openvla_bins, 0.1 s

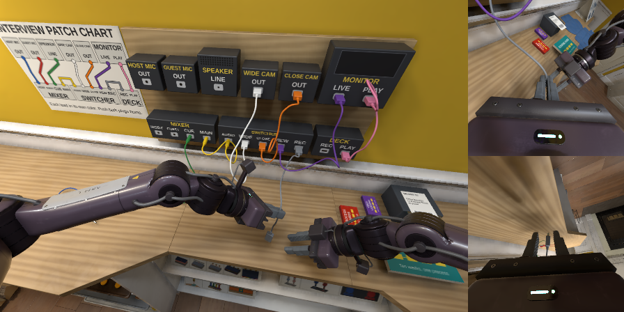R 159 243 558, -68 35 65, -41 55 -72, 30. L 114 146 518, 82 32 47, 37 34 -87, 3. Base. Head -2 44. Camera 659, 0 -72 -70

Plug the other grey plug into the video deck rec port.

122 126 129 123 129 133 69 128 128 128 128 128 128 0 128 128 128 128 128
